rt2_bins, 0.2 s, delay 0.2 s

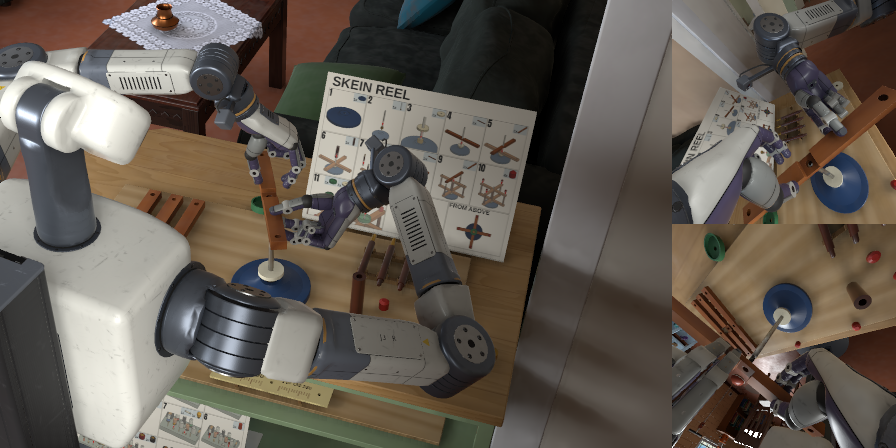R 435 -103 954, -50 87 -1, 1 0 -100, 10, tips 16 30 124, 26 56 126, 7 55 125, -10 43 56, -22 42 51. L 520 -50 966, -4 4 -100, -47 88 5, 32, tips 15 -23 124, 23 -72 125, 6 -70 125, -10 -40 65, -21 -39 59. Base. Camera -631 -614 1928, 72 28 -64, 40 -92 6

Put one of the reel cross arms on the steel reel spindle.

0 128 127 125 133 118 124 255 128 128 128 128 130 129 127 127 127 128 128 128 128 128 128 129 129 125 126 125 130 134 128 122 128 128 128 128 128 128 128 128 128 128 128 128 128 128 128 128
